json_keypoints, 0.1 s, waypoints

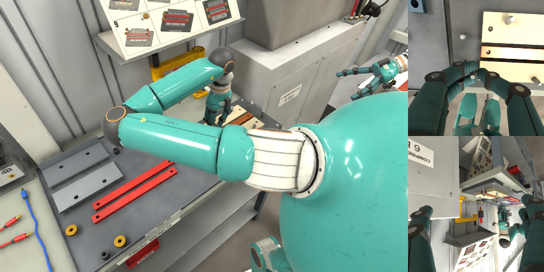R 398 -284 152, 26 79 -56, -95 31 0, 126, tips 0 -75 146, 12 74 147, -12 74 147. L 386 221 110, 0 1 -100, 37 -93 -1, 0, tips 0 9 145, 12 -6 146, -12 -7 146. Base. Camera -146 431 683, 64 -20 -74, -29 -96 0
{"right": {"points": [366.7, -378.4, 218.6, 467.2, -306.4, 151.9, 328.4, -260.8, 151.9], "thumb": [0.0, -74.9, 145.6], "index": [11.5, 73.7, 146.7], "middle": [-11.5, 73.7, 146.7]}, "left": {"points": [385.7, 220.3, 229.6, 389.3, 211.8, 109.6, 381.8, 230.4, 109.7], "thumb": [0.0, 8.9, 144.5], "index": [11.5, -5.6, 145.9], "middle": [-11.5, -6.8, 146.1]}, "base": [0.0, 0.0, 0.000]}

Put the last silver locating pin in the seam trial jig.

{"right": {"points": [366.8, -378.3, 218.6, 467.1, -306.2, 151.7, 328.2, -260.7, 152.1], "index": [11.5, 73.6, 146.8], "middle": [-11.5, 73.6, 146.8]}, "left": {"points": [374.2, 184.2, 227.5, 378.0, 174.4, 107.5, 370.5, 193.0, 107.4], "thumb": [0.0, 3.7, 142.4], "index": [11.5, -2.3, 144.0], "middle": [-11.5, -1.7, 143.5]}, "base": [-0.4, -0.1, 0.000]}
